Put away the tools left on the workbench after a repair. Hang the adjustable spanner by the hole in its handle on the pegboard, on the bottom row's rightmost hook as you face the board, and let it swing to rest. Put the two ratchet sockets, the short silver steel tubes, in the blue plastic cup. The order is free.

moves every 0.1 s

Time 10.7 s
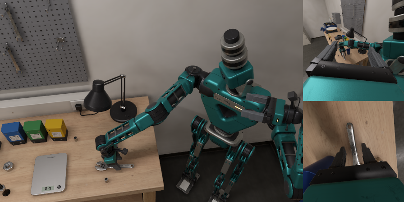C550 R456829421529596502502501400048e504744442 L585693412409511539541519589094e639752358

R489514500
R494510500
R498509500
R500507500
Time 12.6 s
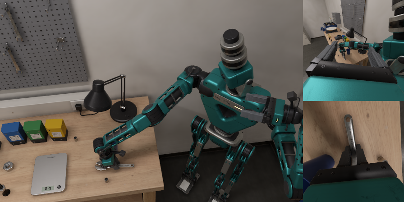C550 R453833421529596501503501400020e501750445 L584693412409511539541519589094e639752358

R500487497
R500485496
R501484495
R502485494
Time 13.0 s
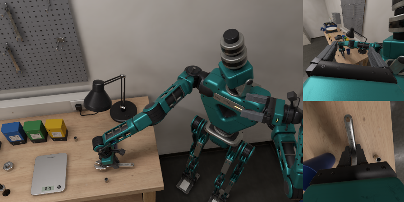C550 R454827419529596501503501400020e502746443 L584693412409511539541519589094e639752358

R501487495
R500489496
hold
R500497499
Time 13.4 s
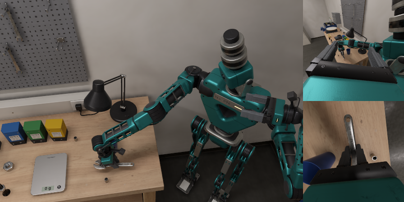C550 R454823418529596501503501400020e503744443 L584693412409511539541519589094e639752358

R500499500
hold
R498497499500501501500
R490487493499507503500
R479475486498514506500
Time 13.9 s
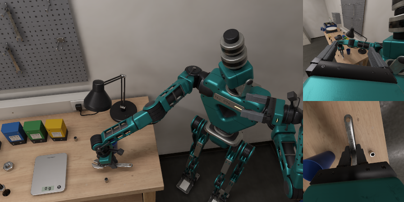C550 R451819415526597499495500400020e502743443 L584693412409511539541519589094e639752358

R471464482496519509500
R467458482495522511500
R466454484494524512500
R465451487493526512500
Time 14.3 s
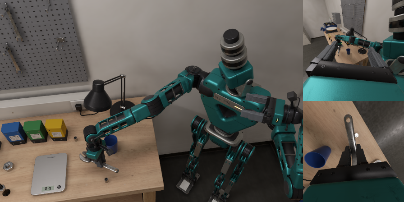C550 R436801408507599485462489408020e500737446 L584693412409511539541519589094e639752358

R466450491493526511500
R468449495493526511500
R469448499492527511500
R470447502492527510500
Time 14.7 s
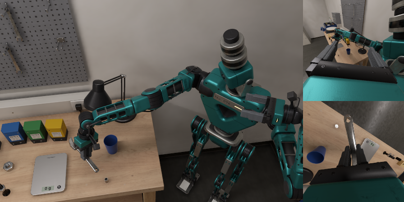C550 R422778406483595475432470433020e500727448 L584693412409511539541519589094e639752358

R472447508491526510500
R473448513490526510500
R475447517490526509500
R477447520490526508500
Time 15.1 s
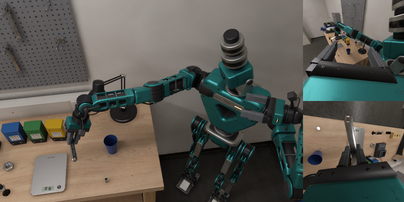C550 R410755412460588473417453470020e502719451 L585693412409511539541519589094e639752358

R478448523489526507500
R480449526489525507500
R482450530489525507500
R485452532488525507500
